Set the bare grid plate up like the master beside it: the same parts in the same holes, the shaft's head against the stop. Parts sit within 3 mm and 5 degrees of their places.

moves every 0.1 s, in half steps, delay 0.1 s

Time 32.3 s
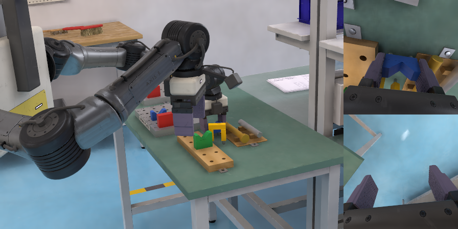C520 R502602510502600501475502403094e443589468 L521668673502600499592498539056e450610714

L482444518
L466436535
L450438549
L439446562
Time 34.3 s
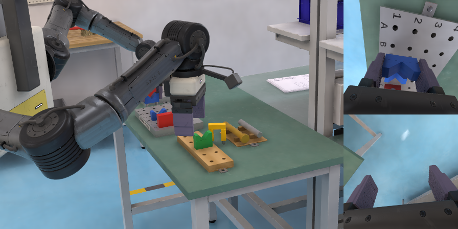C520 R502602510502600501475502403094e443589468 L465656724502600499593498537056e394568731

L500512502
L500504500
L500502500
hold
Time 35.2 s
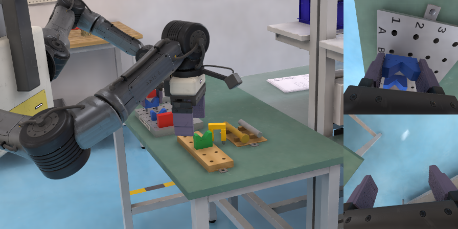C520 R502602510502600501475502403094e443589468 L465660725502600499593498537056e396569731

L502510500
L502510500
L502510500
L500510500
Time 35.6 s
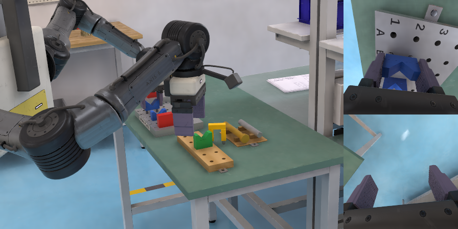C520 R502602510502600501475502403094e443589468 L465663725502600499593498537056e397570731

L500510500
L500512500
L500512500
L500510500
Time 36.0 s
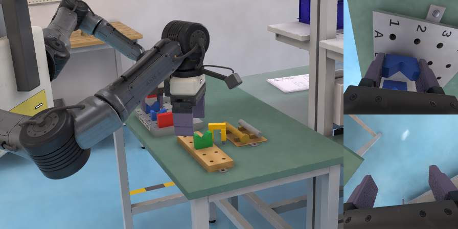C520 R502602510502600501475502403094e443589468 L465665725502600499593498537056e399571731

L500506500
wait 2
L500504500
L500502500500500500515
L500500500
hold
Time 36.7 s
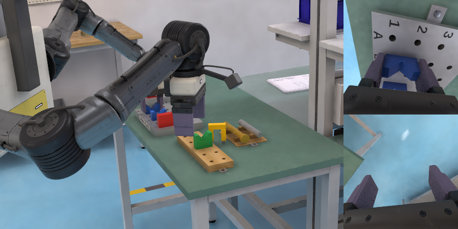C520 R502602510502600501475502403094e443589468 L466666725502600499593498537056e399571731

hold
hold
hold
L500498500
L500490500e490504501
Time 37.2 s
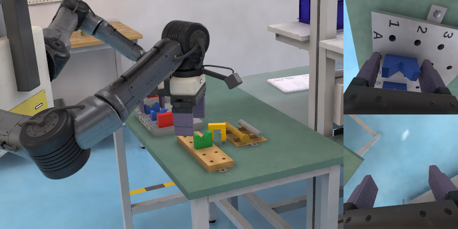C520 R502602510502600501475502403094e443589468 L466666725502600499593498537071e399571731

L502476500e486498500
L509456493
L522444483500500500470
L550450463
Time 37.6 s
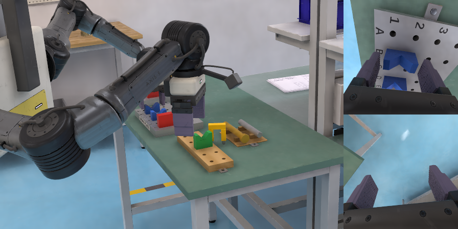C520 R502602510502600501475502403094e443589468 L466662725502600499593498537071e397570731

L574468444
L582482433
L582490431
L584498431
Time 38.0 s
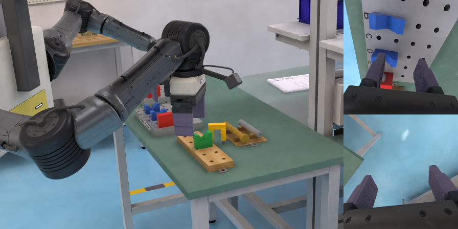C520 R502602510502600501475502403094e443589468 L480652714502600499593498537049e406575732

L586504433
L586506433
L586506433
L586506433
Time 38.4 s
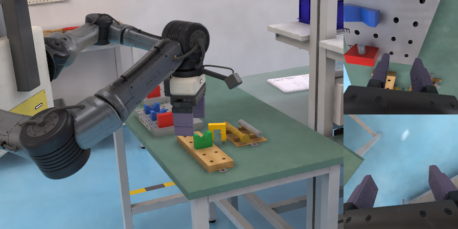C520 R502602510502600501475502403094e443589468 L496652701502600499593498537041e424589729

L586508433
L586510431e586552451
L584510433e586538445
L581512437e577534442
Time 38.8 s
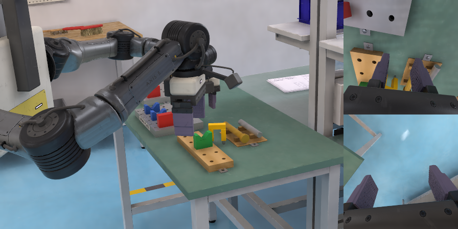C520 R502602510502600501475502403094e443589468 L518654684502600499593499537041e444602720

L574518444
L560522452500502498500
L546522462
L527518476
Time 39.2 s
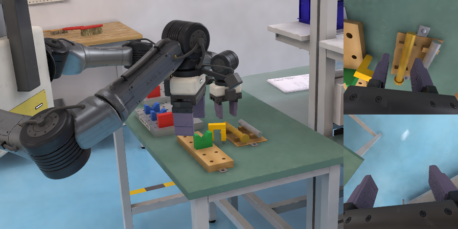C520 R502602510502600501475502403094e443589468 L534658671502600499593498536041e459609707

L515514488
L506510497
hold
hold
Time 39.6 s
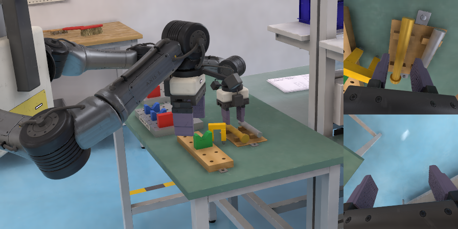C520 R502602510502600501475502403094e443589468 L538661668503600499593498536041e463611703

hold
L500510500
L502524500500498500500
L502536500
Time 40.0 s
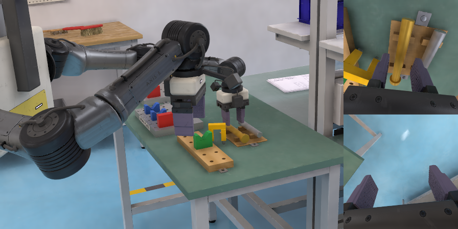C520 R502602510502600501475502403094e443589468 L538662668503600499593498536041e463612703

L500540498
L498532498
L500520500
L500510502
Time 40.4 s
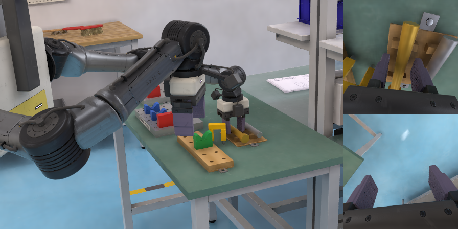C520 R502602510502600501475502403094e443589468 L538670668503600499593498537041e463615702

hold
L500500500
L500500500500500500468
hold
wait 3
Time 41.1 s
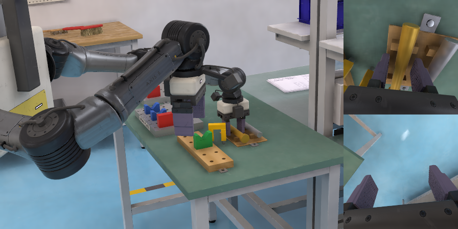C520 R502602510502600501475502403094e443589468 L538671668503600499593498537038e463615702

hold
hold
hold
hold
